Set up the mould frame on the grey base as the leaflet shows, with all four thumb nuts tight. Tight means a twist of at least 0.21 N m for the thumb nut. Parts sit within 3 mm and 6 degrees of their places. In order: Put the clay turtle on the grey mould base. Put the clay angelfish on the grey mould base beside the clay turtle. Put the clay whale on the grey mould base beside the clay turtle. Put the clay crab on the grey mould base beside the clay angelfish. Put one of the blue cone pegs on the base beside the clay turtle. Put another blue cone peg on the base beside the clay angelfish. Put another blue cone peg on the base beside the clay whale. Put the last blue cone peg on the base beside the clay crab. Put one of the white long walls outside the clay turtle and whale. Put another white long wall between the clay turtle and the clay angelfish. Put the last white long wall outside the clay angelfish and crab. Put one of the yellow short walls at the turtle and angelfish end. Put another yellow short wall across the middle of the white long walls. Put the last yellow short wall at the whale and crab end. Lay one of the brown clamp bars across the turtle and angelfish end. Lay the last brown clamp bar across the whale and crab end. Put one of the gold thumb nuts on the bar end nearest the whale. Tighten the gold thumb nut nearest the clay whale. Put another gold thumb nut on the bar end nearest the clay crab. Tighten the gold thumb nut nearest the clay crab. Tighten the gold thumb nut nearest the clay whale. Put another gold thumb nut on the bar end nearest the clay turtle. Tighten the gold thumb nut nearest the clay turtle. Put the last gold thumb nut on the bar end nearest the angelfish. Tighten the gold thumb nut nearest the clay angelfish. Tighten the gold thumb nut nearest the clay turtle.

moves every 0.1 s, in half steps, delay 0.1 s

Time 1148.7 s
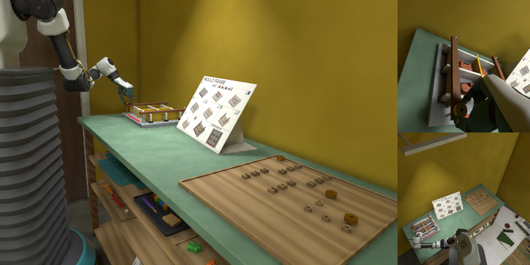C516 R399568627500600500600500493010t515529624i515565625m507545563r490542556l478542551e367530550

R501502496500606500500t502520494i504480493
R501502496500590500500t502523492i504476491
R502502498498576500500t502520494i503479493
R501502496500562500500t502514496i502485495m500500499l500500499
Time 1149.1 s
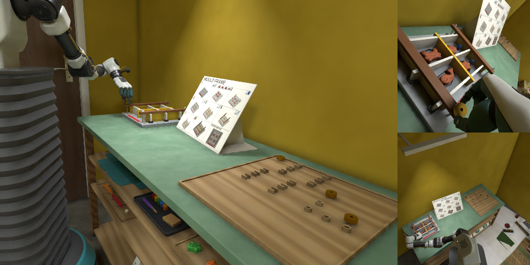C516 R399568627501600500573500432011t514529624i515565625m507545563r490543556l478542551e367513566

R501500494500538502500
Rt503517495i503481494
Rt502513496i502484495
R501502496500500500500
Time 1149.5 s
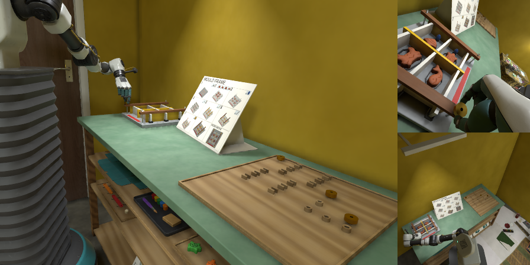C516 R399568627500600500556500417011t515529624i516566625m507545562r490543556l478542550e368507570

hold
Rt502516496i502483495m500500501l501500501
Rt502517495i502482494l500500501
R501500496500496500500t501508498i501492498l500501500
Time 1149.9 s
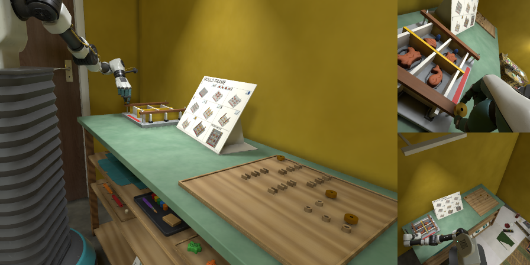C516 R399568627500600500556499417011t515529624i516565625m507545562r490543556l478542551e368506571

R501500496500492500500t500499500i500501500m500500499l500500499
R501502496502482500500t500497500i501503500
R501502496502470502500t500495500i501504500
R503502493500446500500
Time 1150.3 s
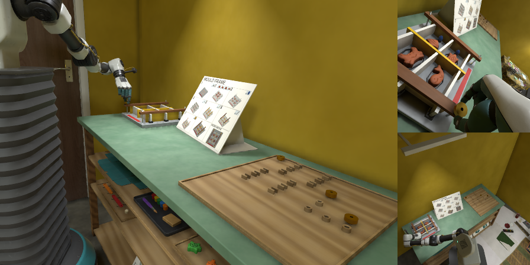C516 R399568627500600500565500424016t515526624i516569625m507545562r490543556l478542550e367512567

R503500495500424500500t500497500m500500501r500500501l500500501
R501502494500406500500t500498500i499501500m500499506r500499502l501497503
R501500496500392500500m500499508r500498506l500499504
R501502496500382500500m500499508r500499504l501499506
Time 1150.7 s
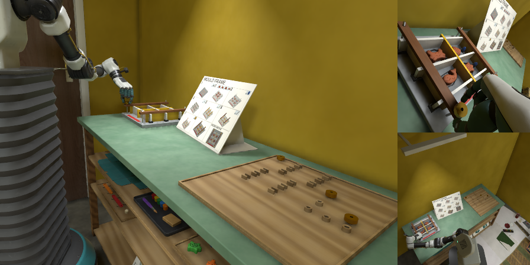C516 R398568627500600500597500474019t515523624i516571625m507544567r490542558l478540553e367528553

R504502497502378500500m500500506r500499506l501499505
R504500497502380500500m500500504r500499505l501500503
R504500497502378500500r500499504l500500502
R504502497500380500500l500500502
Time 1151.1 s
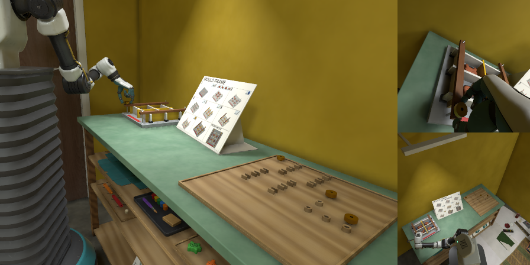C516 R398568627500600500589500545020t515523624i515571625m507544573r490540564l479539557e373540534

R504502497500378500500m500500501r500500501
R504502499500378502500
R502502500502380502500
R502502500500384502500
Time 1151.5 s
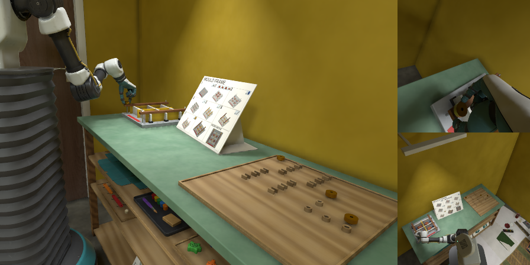C516 R399568627501600499526500596019t515523624i515571625m507543574r490540566l478539559e393539524

R502502498500386502500
R504500499501390504500
R506500499501392504500
R506498499499394504500
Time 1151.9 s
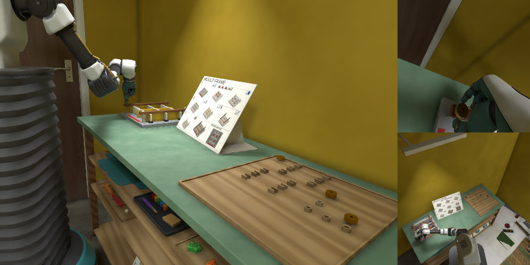C516 R399568627501600500443501582019t515523624i515571625m507544574r490540566l478539559e408530529

R504500499498394502500
R502500500498392502500
R500498498498410502500
R499496496499446504500
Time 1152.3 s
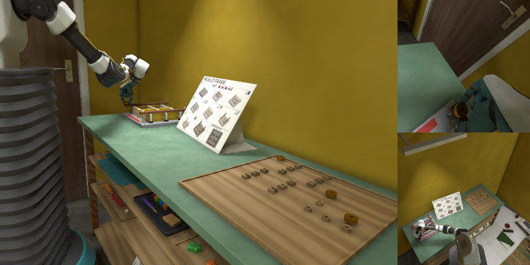C516 R399568627501600500404501527019t515523624i515571625m507544574r490540566l478539559e404522546

hold
hold
R504500497500500500500
hold
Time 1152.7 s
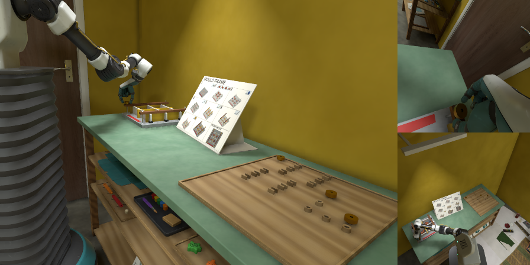C516 R399568627500600500402500518019t515523624i515571625m507544574r490540566l478539559e403520549

hold
hold
R502502498
R502502498500502500500t501504500i500495500
hold
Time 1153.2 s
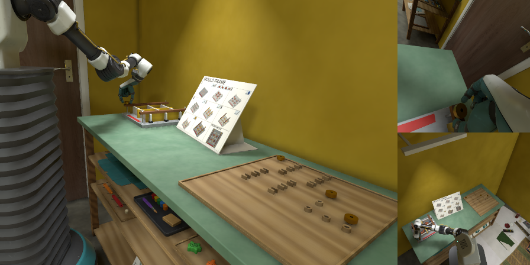C516 R399568627500600500402500519018t515523624i515570625m507544574r490540566l478539559e403520549

R504502497500504500500t500504500i500495500
R504502497500506500500t500503500i500495500
R503502495500510500500t500498500i500495500
R501500496500518500500t501508498i501490497m500500499r500500499
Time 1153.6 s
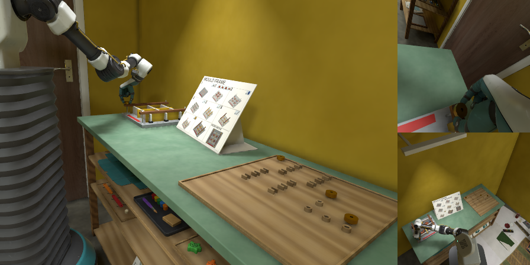C516 R399568627500600500403500523013t515526624i515566626m507544574r490540566l478539559e404521548

R504502497500540500500t502520494i503480493m500500497r500500497l501500498
R506502497500572500500t503530489i505471487
R506502497502598500500i505473488m500500497r500500497l501500497
R503502495502608500500t504529489i505471487m500500497r500500497
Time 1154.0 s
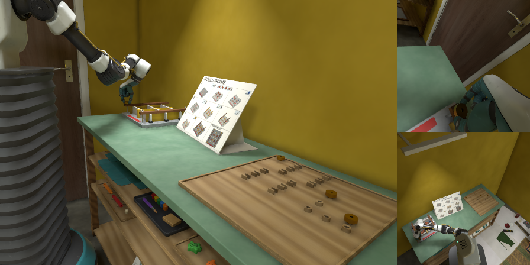C516 R399568627500600499421501561010t514528623i516564625m507544571r490540563l479539557e408526536

R504500497502608500500m500500497r500500497l501500498
R504502497500608500500m500500497r500500497l500500498
R504502497500608500500
R504502497502612500500m500500497r500501497l500500498
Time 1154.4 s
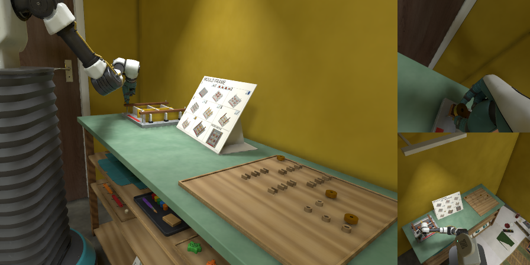C516 R398568627499600499474500597010t514529624i515564625m507544568r491540560l479539555e402535524

R503502495500614498500
R503502495500618498500m500500497l500501498
R501502496498620498500r499501499
R501502496500622498500
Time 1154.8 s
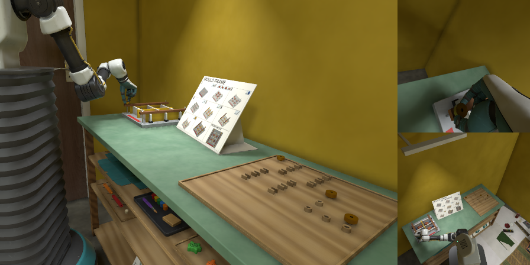C516 R399568627499600501549500587010t515529624i515564625m507544564r491541557l479540552e382541528

R501502496498622498500m500501499r499501499l500501499
R501502496498622498500
R501502496498624498500
R502502498498622498500r500501499l500501499
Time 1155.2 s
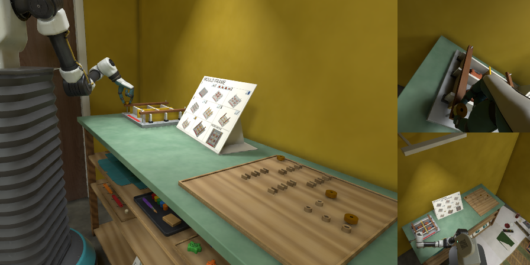C516 R399568627500600501598500522011t516528624i515564625m507545563r490542556l478541551e368535544

R500502498498620500500
R501500496500592500500
R501500496500546500500
R501502496500514500500
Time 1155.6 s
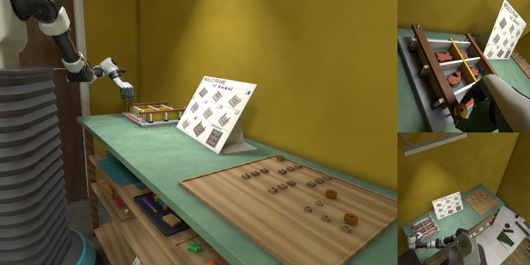C516 R399568627501600500587500452011t515528624i515564625m507545563r490543556l478542551e367523558

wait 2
Rt502521493i504479492
Rt500506499i501494499
Rt500499500i500501500
Rt500497500i499503500
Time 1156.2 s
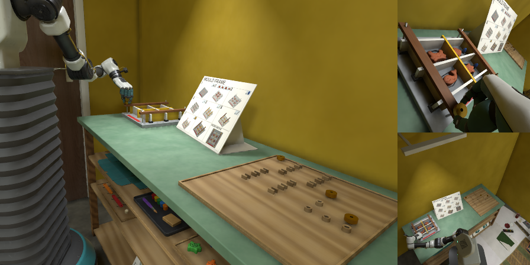C516 R399568627501600500587499451012t516528624i515565625m507545563r490543556l478542551e366522559

Rt500495500i500505500m500500501
Rt500493500i500507500m500499505r500497503l500499501
Rt499495500i500505500m499500506r500498506l501498505
Rt500498500i500502500m499500506r500499504l501498504
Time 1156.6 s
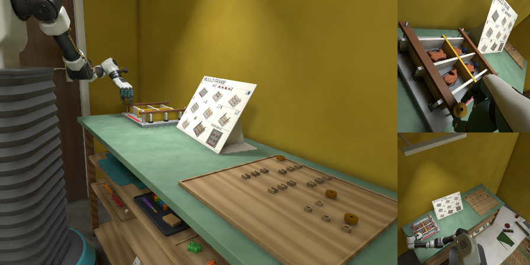C516 R399568627501600500587499451021t516522624i515572625m507544566r490541557l478541551e366523559

Rm500500506r500500506l501499506
Rm500499504r500500505
R504494497m500500503l500500504
R504468497r500500502
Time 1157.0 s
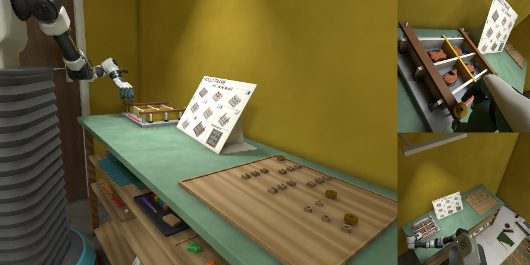C516 R399568627501600500587499451022t516521624i515573625m506544573r490540565l479539558e366523559

R510446496500494500500m500500501
R525450494500480498500
R545472491500468500500
R553490491500460500500
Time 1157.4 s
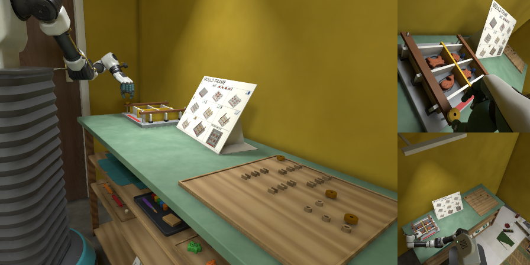C516 R402560626501600500591499459022t516521624i515573625m506544574r490540566l478539559e369525556

R558496493500458500500
R553502491500458500500
R554502493500460500500
R554500493500460500500
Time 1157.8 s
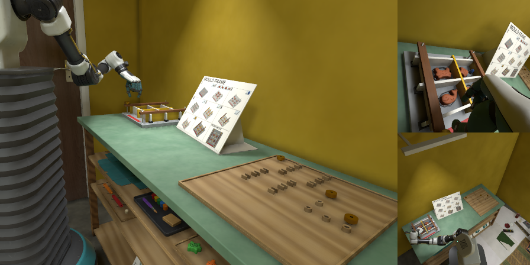C516 R414559625501600500599499489022t516521624i515573625m506543574r490540566l478540559e378530549

R554500493500462500500
R545502493500468500500
R533502493500476500500
R517502495500486500500
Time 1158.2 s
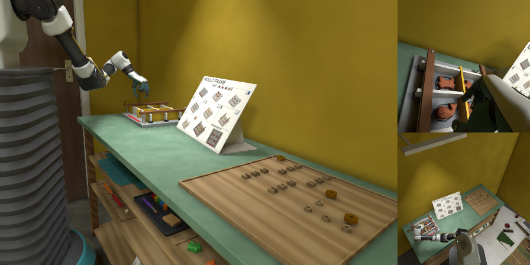C516 R422559624501600500599499512022t516521624i515573625m506543574r490540566l478540559e387532543

hold
hold
hold
hold
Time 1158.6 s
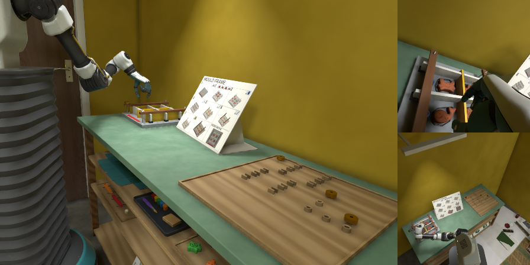C516 R423559624501600500599499514022t516521624i515573625m506543574r490540566l478540559e387532542

hold
R504502499
hold
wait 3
B498499499
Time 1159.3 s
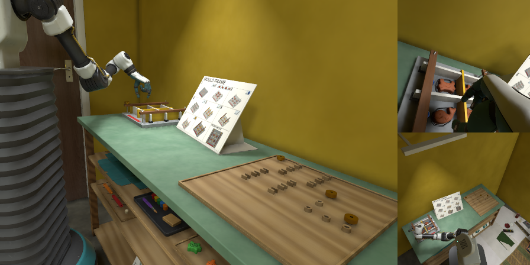C516 R423559625501600500599499514022t516521624i515573625m506543574r490540566l478540559e387532543

B495497498
B491494496
B487491495
B483489494
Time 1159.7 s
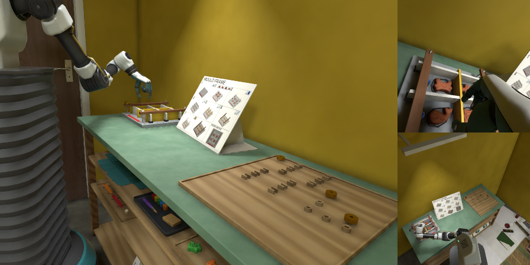C516 R428559619501600500599499513022t516521624i515573625m506543574r490540566l478540559e391532539

B480487492
B477485490
B473483489
B469481488
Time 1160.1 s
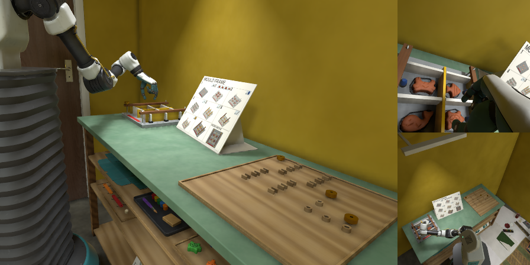C516 R438559609501600500599499510022t516521624i515573625m506543574r490540566l478540559e399532528

B467480487
B464478485
R504502497 B461475484
B458474483
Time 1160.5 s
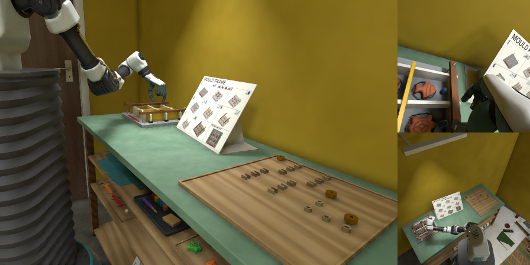C516 R455559587501600500600499506022t516521624i515573625m506543574r490540566l478540559e411532511

B456473482
B455472481
B453470480
B450469481
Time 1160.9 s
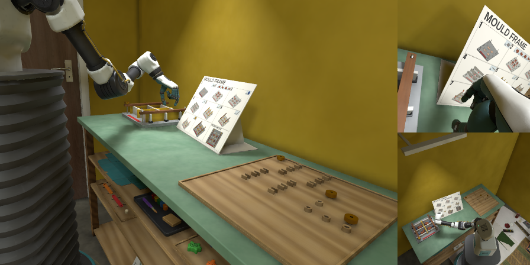C516 R473559565501600500600499501022t516521624i515573625m506543574r490540566l478540559e425532489

R490502504500500500500 B449468480
B450469479
B450469479
B449469479
